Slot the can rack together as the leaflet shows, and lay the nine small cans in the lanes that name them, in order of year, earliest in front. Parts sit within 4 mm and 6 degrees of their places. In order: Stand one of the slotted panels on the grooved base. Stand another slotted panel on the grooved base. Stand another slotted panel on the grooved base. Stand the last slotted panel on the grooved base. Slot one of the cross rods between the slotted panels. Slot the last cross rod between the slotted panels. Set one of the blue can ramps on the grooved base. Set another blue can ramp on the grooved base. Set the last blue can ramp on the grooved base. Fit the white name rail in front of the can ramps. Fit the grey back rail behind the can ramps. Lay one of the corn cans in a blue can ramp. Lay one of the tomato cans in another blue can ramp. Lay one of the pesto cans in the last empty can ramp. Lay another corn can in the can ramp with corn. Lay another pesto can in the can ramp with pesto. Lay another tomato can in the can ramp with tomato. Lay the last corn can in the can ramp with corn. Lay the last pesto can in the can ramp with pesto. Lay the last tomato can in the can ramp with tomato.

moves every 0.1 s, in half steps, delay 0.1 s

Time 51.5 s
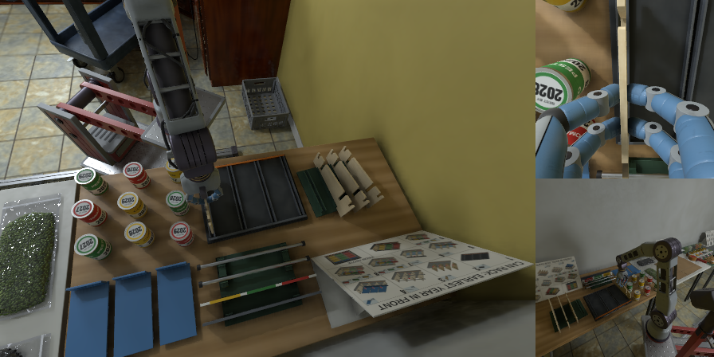C562 R476663321497600504596501527000t518492644i518507643m482507643r482492644e447550393

R501518498
R504512491
R506504484
R503504489498500499500
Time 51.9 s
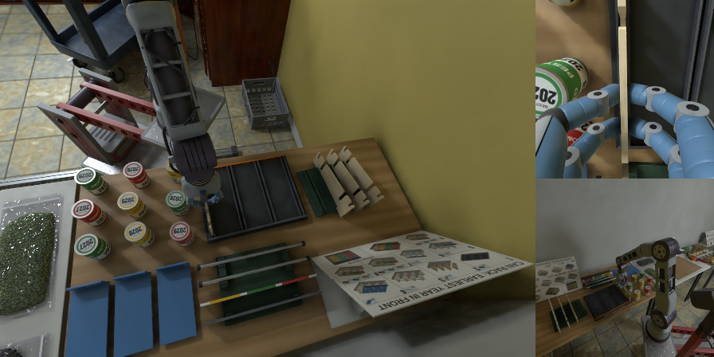C562 R476667319497600504596501527000t518492644i518508643m482507643r482492644e449552389

R499506498496500499500
R499508502493500498500
R500508506493500498500
R501506504
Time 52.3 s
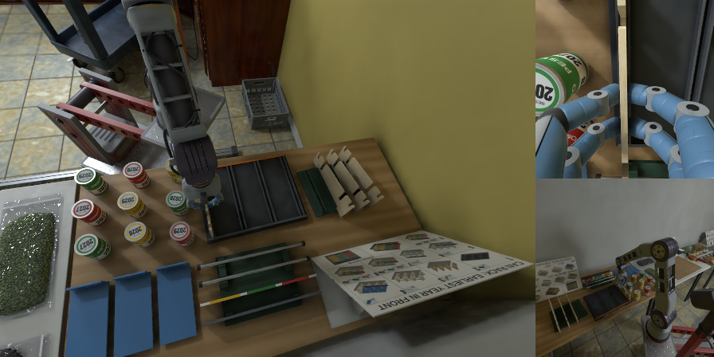C562 R476668319498600501596501527000t519492644i518507643m482507643r482492644e448551391

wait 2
R500502500t500515491i500477487m500477487r500524486
R500504500t500505498i500492497m500492497r500509497
R500502500t500499500i500500501m500500501r500500501
Ri500501500m500501500r500499500
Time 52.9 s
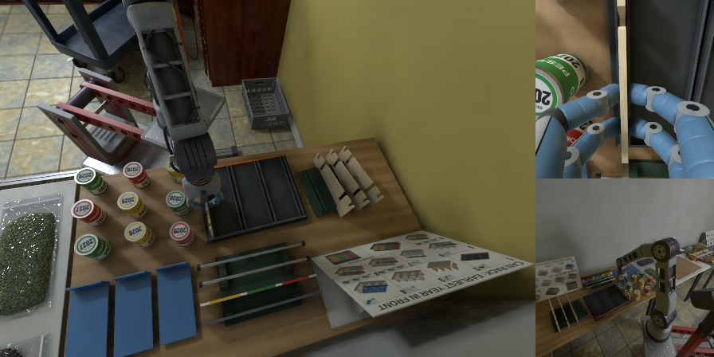C562 R476668320498600500596501527002t518491644i518508644m482508644r482491645e448551391

R499500498
R500494500t500500499i500500499m500500499r500500499
R500468500t500498499i500502499m500502499r500499499
R504442501t500499499i500500499m500500499r500500499
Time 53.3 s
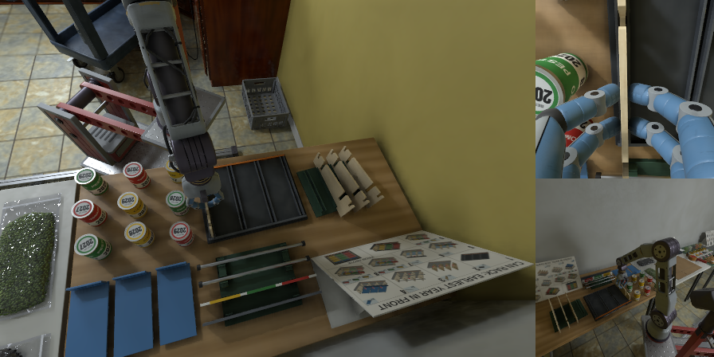C562 R476667320498600500596501527005t518489644i518510644m482510644r482489644e448551391

R526430505t500497501i500502500m500502500r500498500
R557434509500498500500t500497501i500503501m500503501r500497501
R579448513t500495502i500506502m500506502r500495502
R592464517t500496502i500506502m500506502r500495502
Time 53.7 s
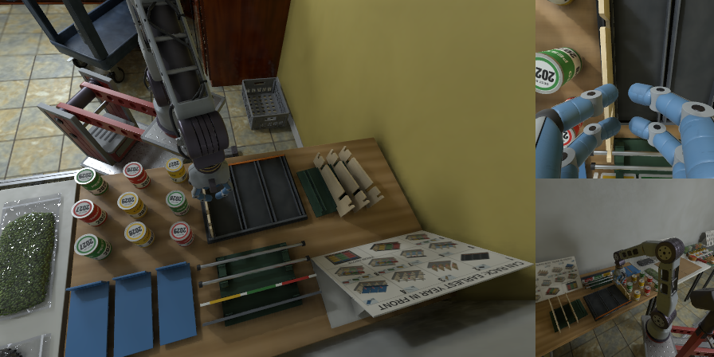C562 R484653321498600500596502528010t518486644i518512644m482512644r482487644e447549397

R601480519500498500500t500496502i500505502m500505502r500495502
R604490520
R604498522501498498500i500502501m500502501
R604502522t500499500
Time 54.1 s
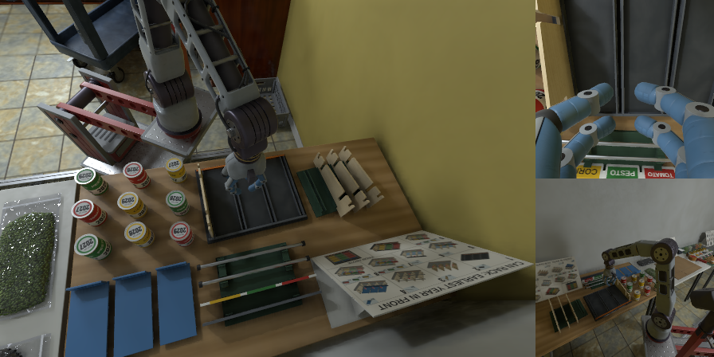C562 R509649326498600500596502529020t518482647i518518646m482518646r482482646e455551395

R602500522r500499500
R602498522499498498500m500501500
R602498522
R604500520
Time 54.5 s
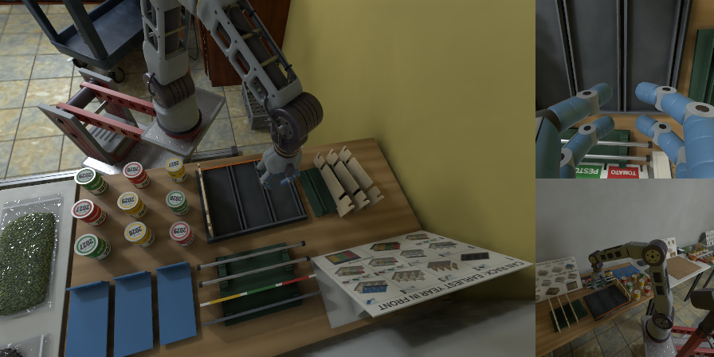C562 R531649331499600499595502530021t518481646i518518646m482519646r482481647e466554391

R606502519501498498500
R606504519
R602502520
R600504521500498500500
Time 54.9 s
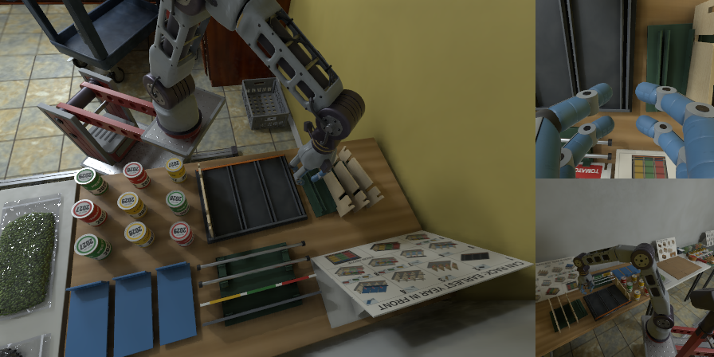C562 R554649335499600500595501531021t518481646i518518646m482519646r482481647e480561387

R600508521
R597512520499498498500
R586512517
R568512513501498498500
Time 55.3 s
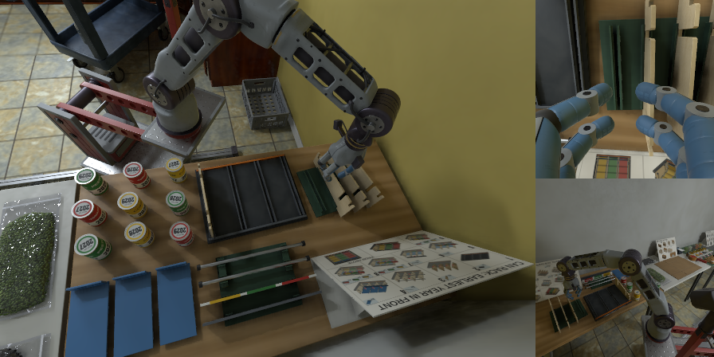C562 R572651339499600500595501532021t518481646i518518646m482519646r482481647e491567386

R540508507
hold
R500498500
hold
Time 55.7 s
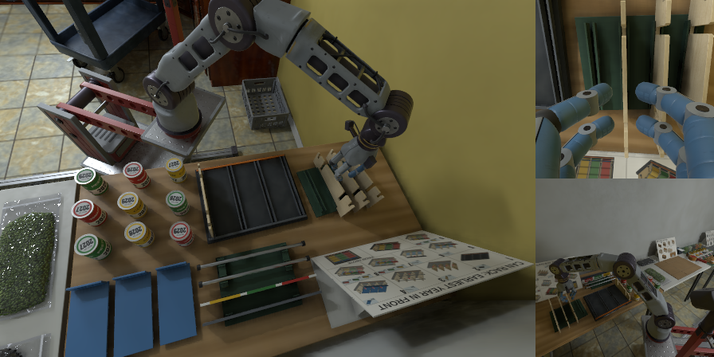C562 R579652341500600500594500533021t518481646i518518646m482519646r482481647e498572385

R496500499t500498500i500503500m500502500r500498500
R471502494t500496500i500505500m500504500r500496500
R443502490500502500500i500504500
R418500484
